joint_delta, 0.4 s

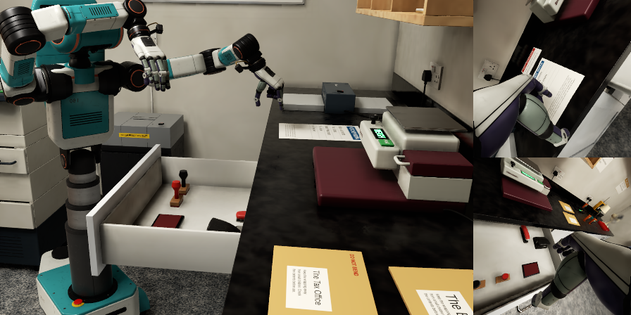R joints 130 13 -83 106 -92 97 -88, 443 86 1120, 0 0 -100, 100 0 0, 93, tips 15 -10 122, 21 103 119, 4 105 123, -13 105 119, -28 101 98. L joints 6 94 18 107 68 -91 41, 448 536 1004, -20 15 -97, -85 -51 9, 46, tips 15 -2 123, 15 -90 122, 6 -36 86, -8 -31 77, -18 -32 69. Torso joints 288. Camera 1668 -584 1354, -74 59 -32, 62 79 1

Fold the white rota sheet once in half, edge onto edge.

L321643488426521583665495t500494499i500504500m500500500r500500500l500499501
